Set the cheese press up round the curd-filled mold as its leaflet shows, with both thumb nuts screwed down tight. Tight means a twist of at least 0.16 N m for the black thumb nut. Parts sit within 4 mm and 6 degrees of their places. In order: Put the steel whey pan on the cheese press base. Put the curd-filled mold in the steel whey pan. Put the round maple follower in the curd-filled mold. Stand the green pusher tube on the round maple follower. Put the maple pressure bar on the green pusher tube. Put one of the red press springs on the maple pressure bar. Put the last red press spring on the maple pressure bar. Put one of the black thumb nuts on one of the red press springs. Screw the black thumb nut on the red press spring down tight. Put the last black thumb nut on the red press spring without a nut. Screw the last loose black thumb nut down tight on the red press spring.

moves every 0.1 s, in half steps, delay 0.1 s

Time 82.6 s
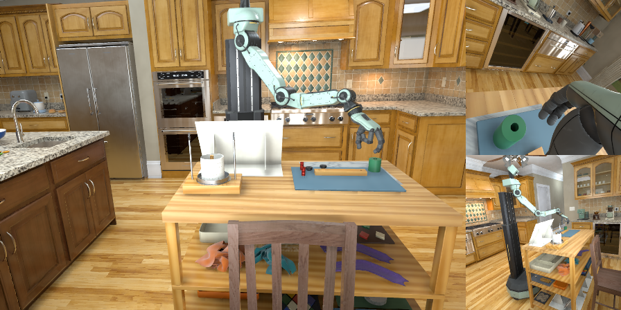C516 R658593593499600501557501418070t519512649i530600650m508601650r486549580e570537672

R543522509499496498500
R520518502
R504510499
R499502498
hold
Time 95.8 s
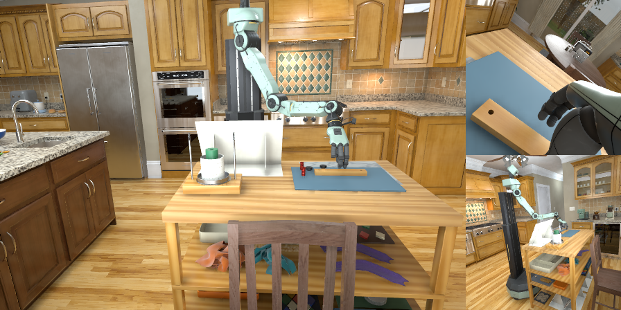C516 R623607586501600501488501401064t519515649i531597650m508598650r486548580e560546678

R499524498
R496544498t500502500i500498500m500498500
R499542498t500506500i500495500m500494500
R503528500t500509500i500491500m500491500
R503516500t500511500i500490500m500489500
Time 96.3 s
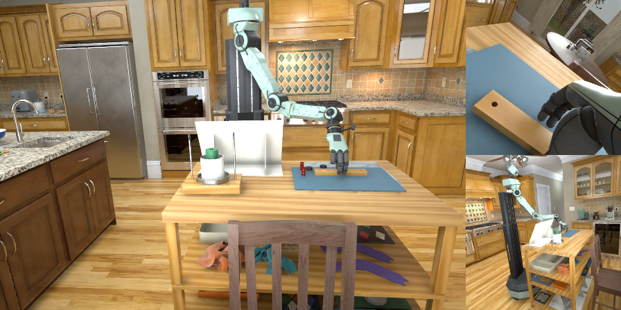C516 R622615586501600501488501401057t520518649i531594650m508594650r486548580e560545677

Rt500511500i500489500m500489500
R497502500t500510500m500494500
Rt500498500i500498500m500499499
Rt501512497i499494498m500493497r500500498
Rt502526492i498487496m500486494r500500496
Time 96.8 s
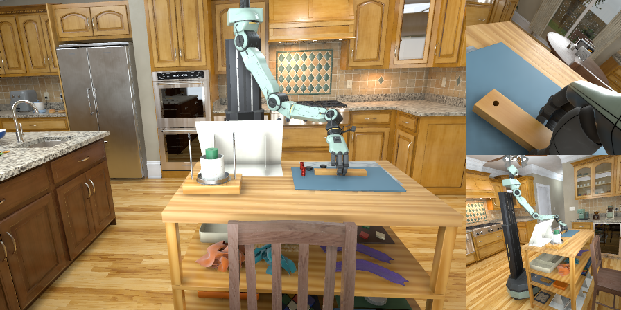C516 R622617586501600501488501401040t520526649i531584650m508585650r486548580e560545677

R500498500t503538487i498482495m499482493
R493482498t503536488r500500496
R483462495t504536488i498481495m499481494r500500497
R464442490r500500497
R445428485r500501497
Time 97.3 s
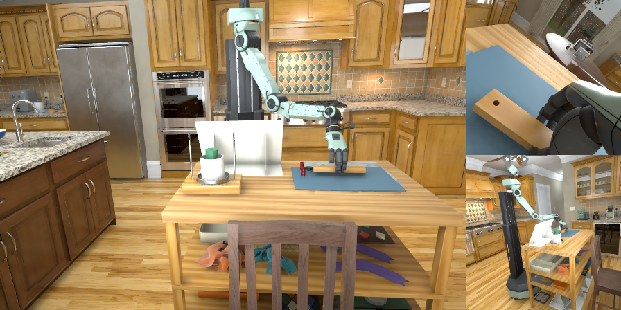C516 R620611585501600501488501401036t520528648i531583650m508583650r486548574e559546678

R430424486500498500500
R424424488t503536488m500482493r500501497
R420428489
R419430488t503535488i498482495m499483493r500501497
R418432486501498502500
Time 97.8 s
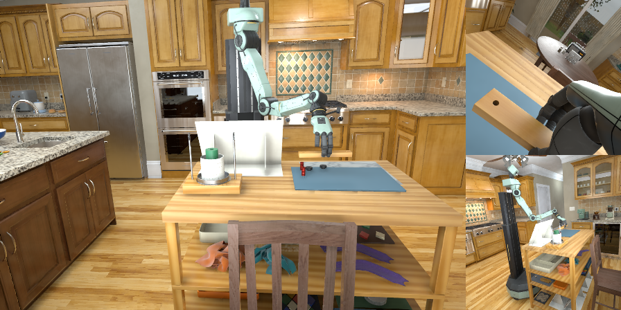C516 R600591581502600500489500401036t520528649i531583650m509583650r486550570e548551680

R415436483t503534489i497483495m499483494r500501498
R408446484
R402456486
R399456486
R401450484
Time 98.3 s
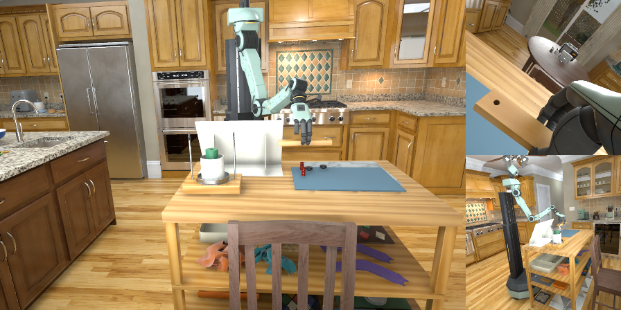C516 R575576577501600500490500401036t520528649i530583650m508583650r486551567e539553680

R404446485501498502500
R408444484
R408448484
R405452486
R402458486
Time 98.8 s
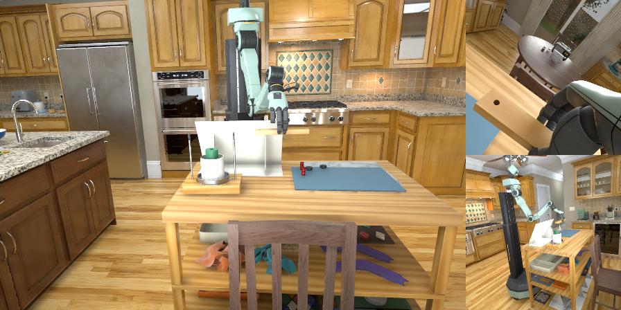C516 R549562572501600501491501400036t520528649i530583650m508583650r486551567e531552674

R399464483
R397474482
R395482481
R394486482498500501500
R394486482
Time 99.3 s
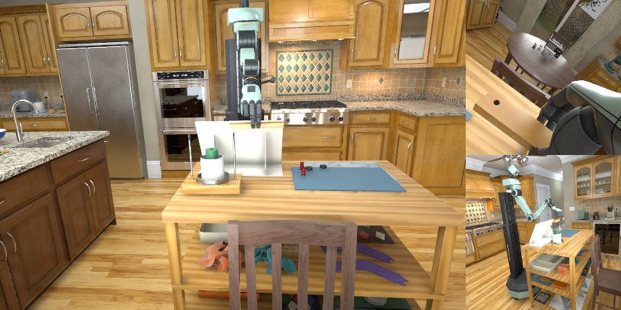C516 R521554567501600501491501400036t520528649i530583650m508583650r486551567e520549667

R395488481
R395488481
R394490482
R395492484500498500500
R405496486
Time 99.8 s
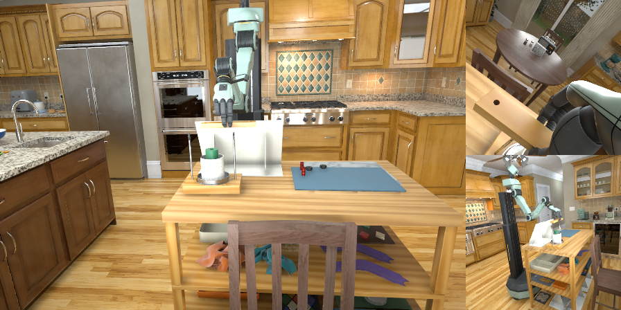C516 R491552562501600501491501400036t520528649i530583650m508583650r486551567e507544661

R419500488
R447506494
R473510498
R493514501
R500512500
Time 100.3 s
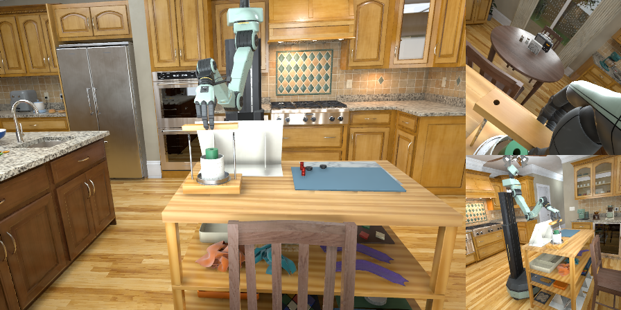C516 R475553559501600501492501400036t520528649i530583650m508583650r486551567e498540658

R502508499
hold
hold
Rt502533489i499483496r500501500
hold
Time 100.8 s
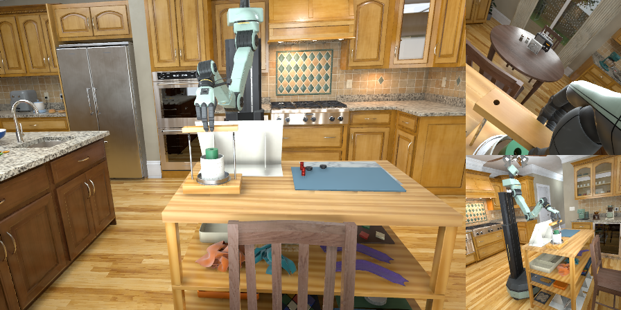C516 R475555559501600500492500400036t520528649i530583650m508583650r486551567e498541659

R503502500
R503504500500498503500
R503508500t502532490i498484496m499484494
R501508502
R501510502t502531490
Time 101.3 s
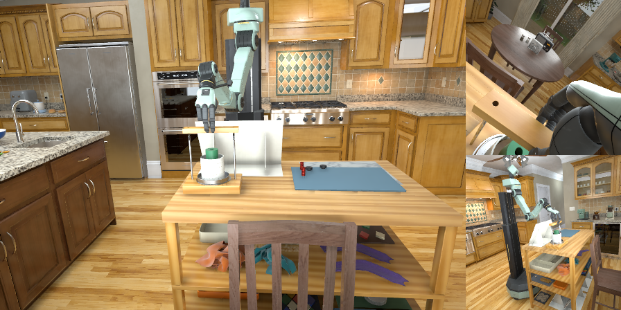C516 R476556559500600500493500400036t519528648i531583650m508583650r486552567e499541660

R501510502
R500498500
hold
R500496500
hold
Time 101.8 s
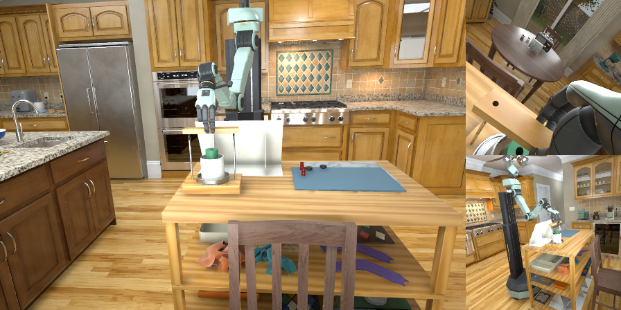C516 R476557559500600500493500400036t519528648i531583650m508583650r486552567e499542660

hold
hold
R502496499
R500492497
hold
hold
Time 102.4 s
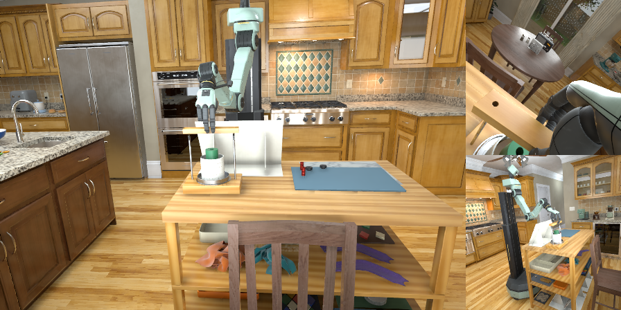C516 R476556559500600500493500400036t519528648i531583650m508583650r486552567e499542660

hold
R500496500499502498500t503530491i498485496m499485495
R500494500498504497500
hold
R500502500
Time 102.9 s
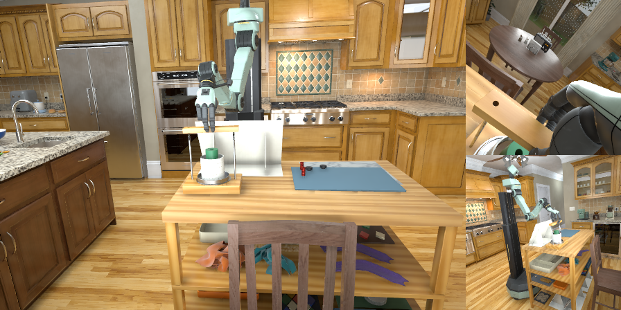C516 R476555559501600499491499400036t519528648i531583650m508583650r486552567e499542660

R500506500
R500508500
R498508501
R500508503500502500500
R500498500500500500500
